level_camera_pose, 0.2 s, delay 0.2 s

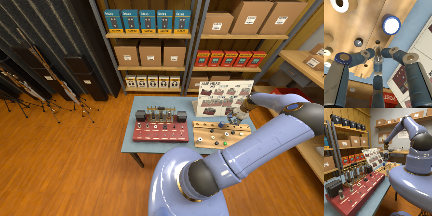R 519 688 411, 1 100 1, 17 -1 99, 14, tips 0 -15 146, 13 8 146, -13 7 146. Base. Head 0 52. Camera 792, 0 79 61, 100 0 0
R630672353501600501517499599014t500500500i500500500m500500500 B500500500 E500500

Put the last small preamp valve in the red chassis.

R615653352500600500515500599000t500516492i479489487m521488487
